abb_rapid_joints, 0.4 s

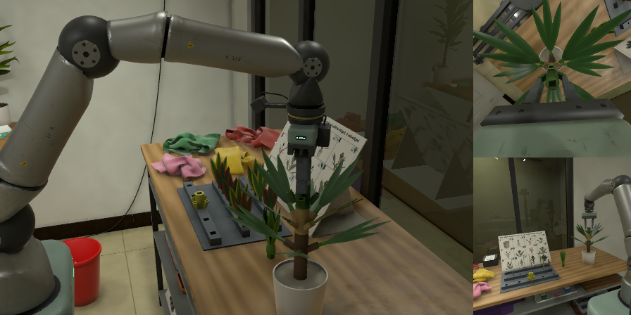R joints 19 27 9 75 -4 78 21, 592 -126 312, 0 0 -100, 52 86 0, 40. Torso joints 505. Base. Camera 230 -918 703, 26 89 -37, 96 -29 -2
MoveAbsJ [18.8,27.2,9.0,75.5,-4.1,77.5,21.2], vmax, fine, tool0;
g_MoveTo 40.0;
Set_torso [504.6];
Set_base [0.0,0.0,0.0];

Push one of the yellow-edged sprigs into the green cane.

MoveAbsJ [17.7,26.6,10.2,71.4,-4.7,81.1,22.2], vmax, fine, tool0;
Set_base [0.0,-0.2,0.0];
